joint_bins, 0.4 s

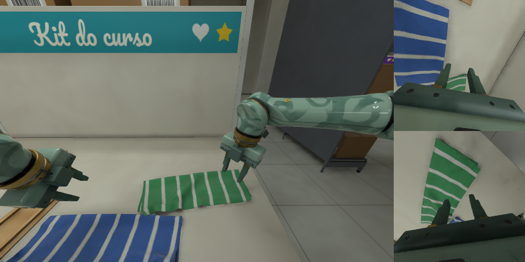R joints 134 31 -110 95 -91 88 -104, 568 -114 914, 4 15 -99, -68 -72 -13, 45. L joints 150 76 -118 134 -125 92 -60, 497 317 930, 47 0 -88, 88 0 47, 40. Torso joints 158. Base. Head 0 26. Camera 246 0 1220, 90 0 -44, 0 -100 0

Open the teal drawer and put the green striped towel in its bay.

119 95 127 103 126 130 82 105 128 128 128 128 128 128 128 92 128 128 128 128 128 128
